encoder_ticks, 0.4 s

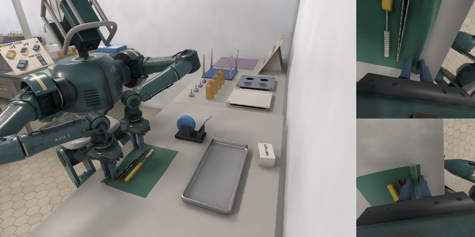R joints 86 52 -92 130 85 -87 -27, 336 -173 893, 0 0 -100, -96 -26 0, 20. L joints 102 14 -106 123 -87 73 32, 285 4 893, 0 0 -100, -96 -26 0, 20. Torso joints 356. Base. Camera 933 -485 1440, -57 67 -48, 77 63 -5
3029,2644,997,3532,3010,1055,1740,20,3205,2205,845,3446,1057,2881,2416,20,356,0,0,2048

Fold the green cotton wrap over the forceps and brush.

3028,2644,996,3532,3009,1055,1740,10,3205,2204,844,3446,1054,2880,2418,10,355,0,0,2048
